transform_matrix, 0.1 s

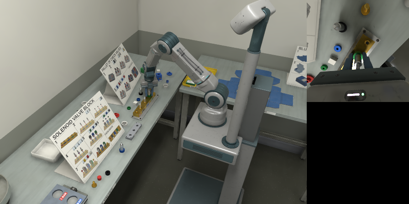R 545 -167 54, 0 0 -100, -79 -62 0, 29. Base. Camera -126 1231 1148, 33 -73 -60, -91 -42 1
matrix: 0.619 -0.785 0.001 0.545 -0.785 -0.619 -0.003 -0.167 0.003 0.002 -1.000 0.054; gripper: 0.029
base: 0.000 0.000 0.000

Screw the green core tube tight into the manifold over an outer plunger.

matrix: 0.118 -0.993 -0.001 0.545 -0.993 -0.118 -0.003 -0.167 0.003 0.002 -1.000 0.054; gripper: 0.017
